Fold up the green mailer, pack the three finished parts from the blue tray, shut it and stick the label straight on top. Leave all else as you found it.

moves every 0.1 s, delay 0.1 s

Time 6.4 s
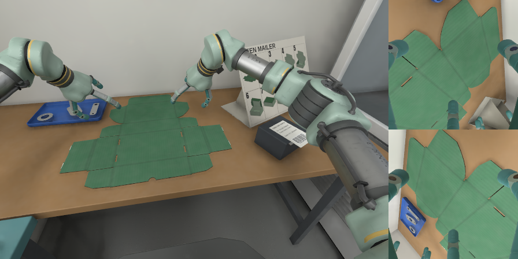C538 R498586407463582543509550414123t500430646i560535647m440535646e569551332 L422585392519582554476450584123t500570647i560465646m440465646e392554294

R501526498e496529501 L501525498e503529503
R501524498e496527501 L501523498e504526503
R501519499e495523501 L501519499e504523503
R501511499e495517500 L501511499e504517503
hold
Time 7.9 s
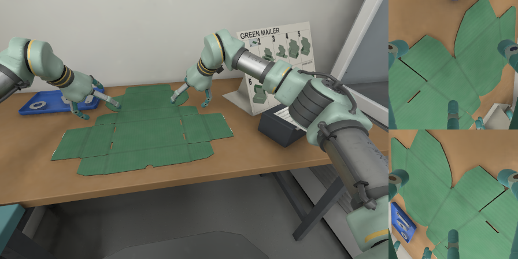C538 R498586407463582544508550414123t500430646i560535647m440535646e569551332 L422585392519582554476450583123t500570647i560465646m440465646e391555294

R500514496 L503514497
R500513495 L504513496
R497508491500500500500 L508509494
R496504487 L511504490
R498504483i500503500 L514503487499500499500i500497501
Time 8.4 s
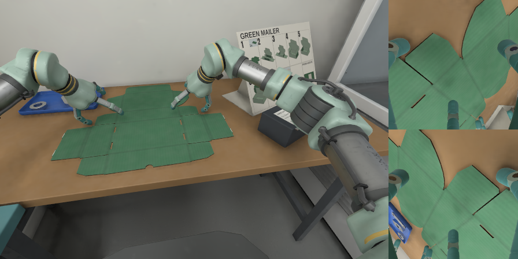C538 R498590404462582544509550414122t500430646i560532647m440535646e571555332 L424590390518582555477450583123t500570647i561469646m440465646e390559293

R504503481 L516502483
R512502477i501506500 L519502479i500494500
R518501474i502507500 L523502475i501493500
R522501472499501501500i503508499 L525502472
R523502471i504508499 L525502471i501491499
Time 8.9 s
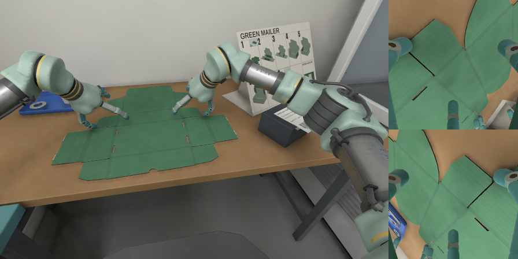C538 R501590397462582544509550414121t500430646i558531647m440535646e578555330 L431590383518582554477450583122t500570647i561470647m440465646e388559291

R523503470i504508498 L525502472500501499500
R524503470499501500500i505509498 L524502472i500490499
R524503470 L524502472i500490499
R523503470i506510498 L523502471i500490499
R523503471i507510498 L523502471
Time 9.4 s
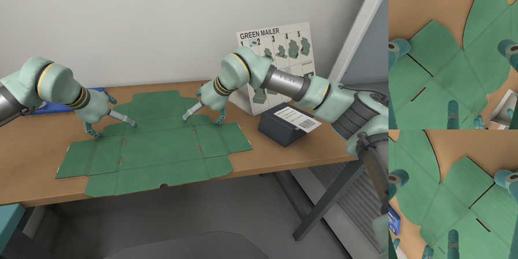C538 R511590384463581544508551414121t500430646i557533647m440535646e594556325 L441590371518582554478449583123t500570647i560466647m440465646e384559289

R523504471i508510497 L523502471499500498500i501491499
R524504471498501501500i508510497 L524502472499501498500
R524503470i509511497 L524502472
R524503470 L524502472
R523504471499501500500i510512497 L522502473
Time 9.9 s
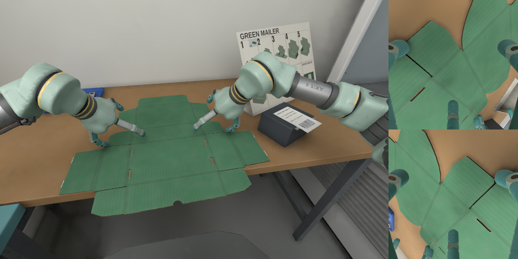C538 R520590373463582544508550414122t500430646i559533647m440535646e605557319 L450590360519582554479450584124t500570647i560465647m440465646e384559288

R519504476 L518503478i501492498
R514504481 L513503484i501493498
R508504488498501501500i510512496 L508503490
R504503495 L504501496i502494499
R503498502 L499496502
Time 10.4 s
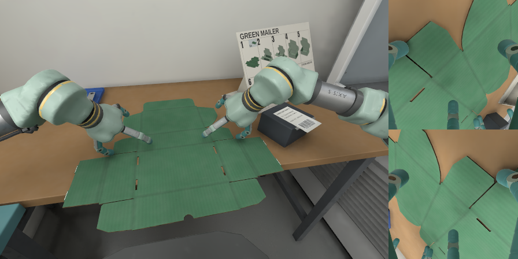C538 R525590366463582545508550414123t500430646i560534647m440535646e611557315 L455590354519582554479450584123t500570647i560464646m440465646e385559289

R503491505 L496490505i503494499
R500482504498503501500i510511496 L495482505500500499500
R491478499495509500500t500506500i499498500m505497500 L493478508500504500500t500495500i497505500m505503500
R473485492487522498500i492491502 L485483519500514502500i496507501
R455497486478534495500t500511500i487487503m509495500 L475494533500524503500t500490500i491510501m505503500
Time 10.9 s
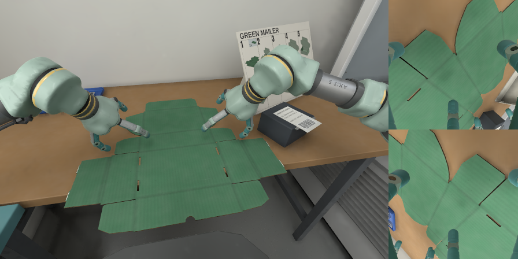C538 R524585367466584543502546411125t500433646i566542645m442534646e609554316 L453585356521582553480451585122t500568647i560461646m442466646e384556288

R443507483472542494500i488490501m505497500 L468504544500531504500t500492500i495506501m505503500
R439511481471545493500i489492500m508495500 L466509546500532504500t500493500i495504500m505503500
R440512481471546493500i490494500m505497500 L473508539501527503500t500495500i495503500m505503500
R444512481472544494500t500503500i495497500m505497500 L481504528501520503500i495503500m505503500
R453510484477537495500t500505500i495497500m505497500 L490500515501512502500t500501500i496503500
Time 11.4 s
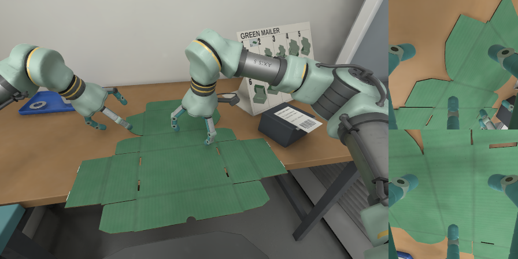C538 R503589360493598518450512414097t500442646i549528646m452528646e578545329 L443587373536584540518452586101t500557647i552470646m449470646e386556290

R466507489483527496500t500507500i495497500m505497500 L496499506t500501500
R481504493490515498500t500501500i492495500m507496500 Lt500503500i498501500m502501500
R492501497t500497500i499499500m501500500 Lt500497500i493504500m506504500
Rt500498500i499499500m501499500 Lt500498500i499500500m500500501
Rt500509500i490494499m510494499
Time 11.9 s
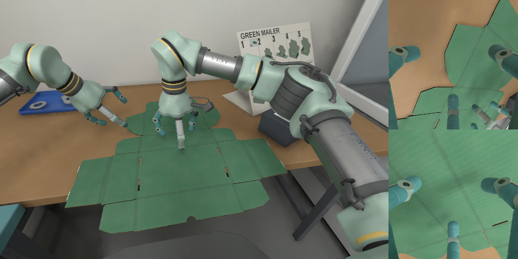C538 R491592356500600500426500433086t500445646i543524646m457525646e557545332 L441587375538584538525451584091t500556647i546474646m455474646e388555292

Rt500505500i501501500m499500500
hold
hold
hold
R502499500m499501500 L501498499
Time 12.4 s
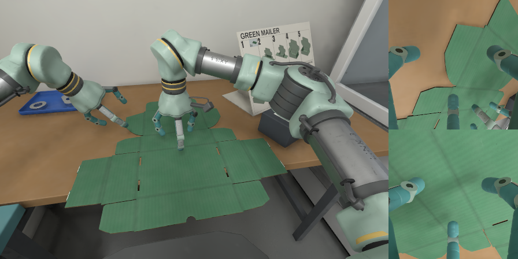C538 R491592356500600500426500432083t500450646i543525646m457524646e557545332 L441587375538584538525451584095t500556647i548472646m452472647e388555292

hold
hold
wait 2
B494500498
B480499494
B464498490
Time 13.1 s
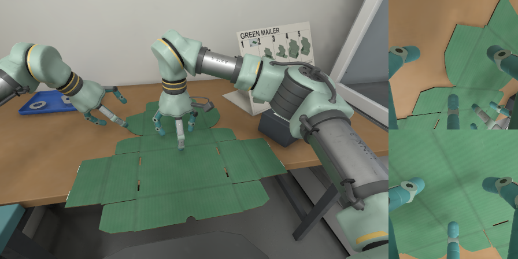C539 R492593356500600499426499432084t500450646i544525646m457525646e558545329 L441588375538585538524452584095t500556647i548472646m452472647e389555289

B454498488
B451498487
B458499488
R499503503 B472499492
hold
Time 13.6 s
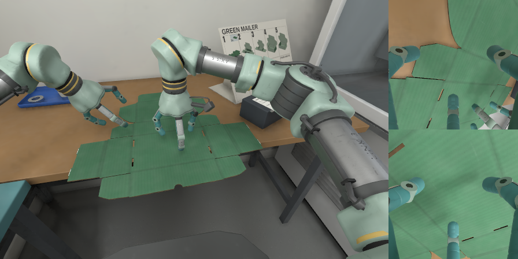C538 R491591357499600501426500432084t500450646i544525646m457525646e556545333 L440586376537584539525451583095t500556647i548472646m452472647e388556293

hold
hold
hold
hold
hold
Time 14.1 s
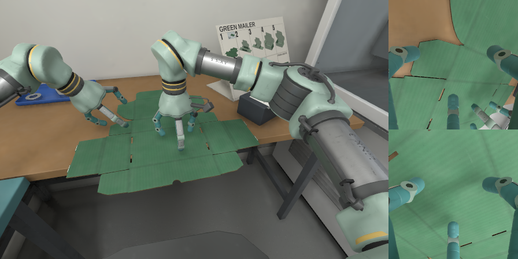C538 R492593356500600499426499432084t500450646i544525646m457525646e557545331 L441588375538585538524452584095t500556647i548472646m452472647e389555291

hold
hold
hold
hold
hold
